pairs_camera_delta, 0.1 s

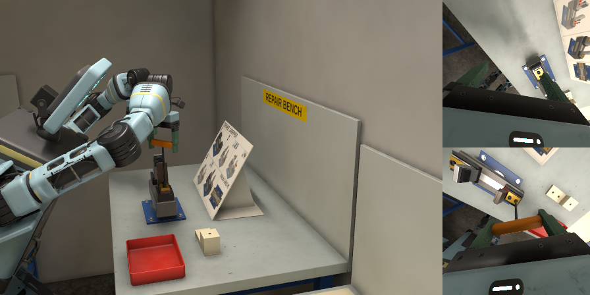R -194 -2 1498, 1 96 28, 86 13 -50, 89. L -313 -70 1787, 3 96 28, 86 12 -49, 110. Base. Camera 1546, -2 -96 -28

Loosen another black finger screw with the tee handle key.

R: position x=-1 y=-2 z=+0 rotation rx=+0.5 ry=+26.4 rz=+7.6 grip=-10 | L: position x=+0 y=+0 z=+0 | base forward=+0 left=+0 turn_left=+0.0
